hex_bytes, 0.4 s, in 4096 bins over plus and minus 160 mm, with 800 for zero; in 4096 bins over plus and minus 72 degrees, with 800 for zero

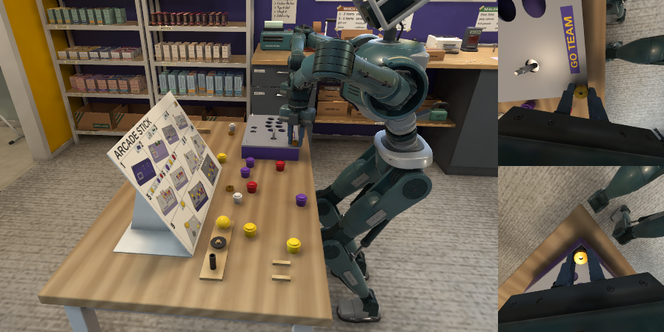R 185 498 1340, 0 100 0, 82 0 -57, 23. L 160 501 1069, 0 100 0, 91 0 -42, 25. Base. Camera 572, 0 49 87, 100 0 0

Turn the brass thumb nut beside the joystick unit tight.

80080180080D803885FFF800800800800800885FFF800800800
